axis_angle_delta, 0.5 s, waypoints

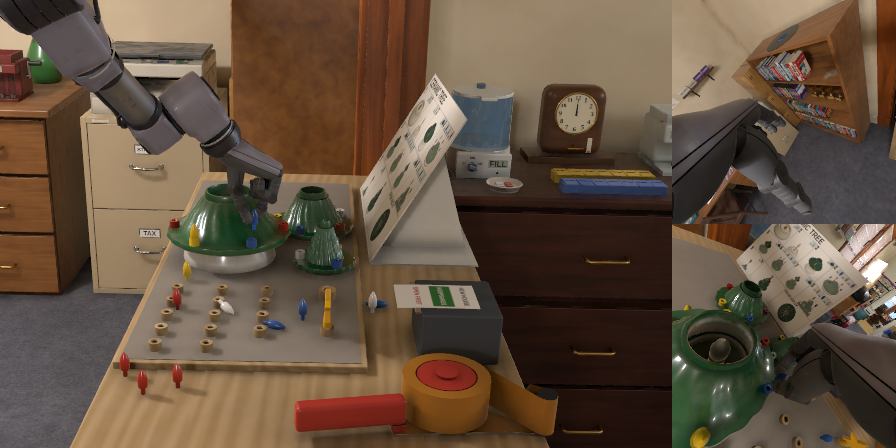R 222 -502 978, 0 0 -100, 87 -50 0, 0, tips 14 36 124, 21 57 126, 5 45 63, -12 42 56, -28 40 51. L 488 386 1467, 0 0 -100, -100 0 0, 96, tips 15 12 123, 26 -105 124, 5 -106 125, -16 -106 122, -40 -102 103. Base. Camera -838 -1246 1439, 82 46 -34, 50 -87 3

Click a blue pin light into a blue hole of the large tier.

right position: 0.0 -0.1 0.0; rotation: 0.94 0.00 -0.35 0.2; thumb: 0.4 0.6 -0.2; index: -0.1 -0.7 -0.2; middle: 0.0 0.0 0.1; ring: 0.0 0.0 0.0; little: 0.0 0.0 0.1
left position: 0.0 0.0 0.0
base: 0.0 0.0 0.0
